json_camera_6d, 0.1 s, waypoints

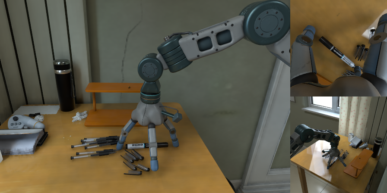R 10 158 671, -3 92 39, -99 2 -13, 160, tips 0 -93 157, 124 0 138, 0 93 157, -124 0 138. Camera 422, 3 -92 -39
{"arm": {"position": [0.010, 0.158, 0.671], "rotation": [0.124, 0.390, -0.913, -0.992, 0.021, -0.126], "gripper": 0.160, "thumb": [0.000, -0.093, 0.157], "index": [0.124, 0.000, 0.138], "middle": [0.000, 0.093, 0.157], "ring": [-0.124, 0.000, 0.138]}}

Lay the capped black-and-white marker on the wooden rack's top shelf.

{"arm": {"position": [0.010, 0.157, 0.671], "rotation": [0.121, 0.395, -0.910, -0.992, 0.022, -0.123], "gripper": 0.158, "thumb": [0.000, -0.086, 0.157], "index": [0.124, 0.000, 0.138], "middle": [0.000, 0.085, 0.157], "ring": [-0.124, 0.000, 0.138]}}
